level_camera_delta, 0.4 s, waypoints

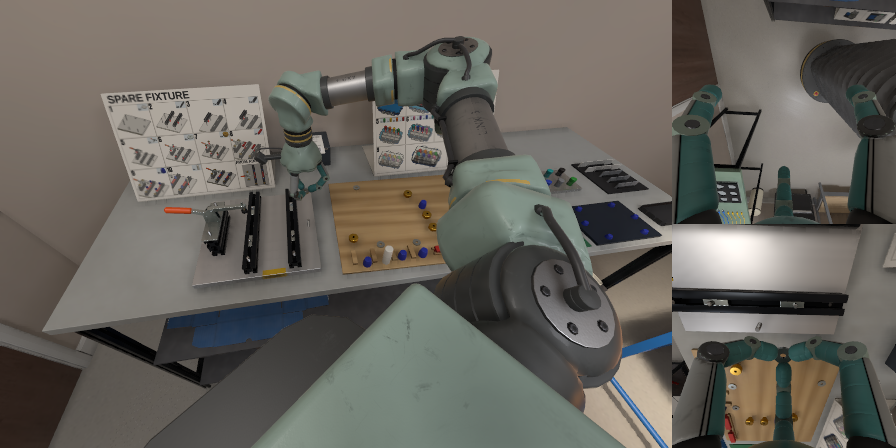R -80 446 501, 0 100 1, 33 -1 94, 15, tips 0 -16 132, 13 7 132, -13 7 132. L -436 228 -96, 0 100 0, 73 0 68, 142, tips 0 82 147, 71 -41 147, -71 -41 147. Base. Head -43 49. Camera 552, 0 75 66, 100 0 0

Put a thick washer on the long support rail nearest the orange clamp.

R400513357499500500485t500503498i497498498m504498498 L499500499500500500500 B500500500
